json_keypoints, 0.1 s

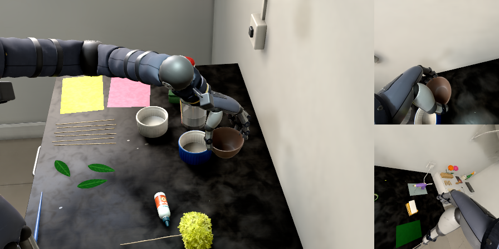R 582 35 1101, 0 0 -100, 100 0 0, 96, tips 15 -12 123, 21 106 124, 4 106 125, -13 107 122, -28 104 102. L 522 585 875, 16 -7 -98, -44 -90 -1, 77, tips 16 -1 124, 21 -93 126, 4 -94 125, -13 -89 121, -28 -90 109. Camera 920 -56 1569, -48 59 -65, 78 63 0
{"right": {"points": [582.6, 34.7, 1220.7, 524.5, 34.6, 1100.8, 640.5, 34.8, 1100.7], "thumb": [14.9, -12.0, 123.1], "index": [21.1, 105.6, 124.2], "middle": [3.9, 106.3, 125.3], "ring": [-12.6, 106.7, 121.6], "little": [-28.2, 104.3, 102.2]}, "left": {"points": [502.5, 593.6, 993.4, 500.4, 541.6, 874.8, 543.4, 629.0, 875.7], "thumb": [15.5, -1.0, 124.4], "index": [21.3, -93.0, 125.6], "middle": [4.0, -93.9, 125.2], "ring": [-12.6, -89.3, 121.5], "little": [-27.9, -90.2, 108.9]}}

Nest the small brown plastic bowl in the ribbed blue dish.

{"right": {"points": [583.1, 33.7, 1220.3, 525.1, 33.6, 1100.3, 641.1, 33.7, 1100.3]}, "left": {"points": [467.5, 598.8, 993.0, 462.3, 553.2, 874.7, 508.4, 622.0, 875.1], "thumb": [15.4, -13.8, 125.0], "index": [21.0, -86.6, 126.3], "middle": [4.1, -90.8, 125.2], "ring": [-12.4, -87.6, 121.5], "little": [-27.9, -90.3, 108.9]}}
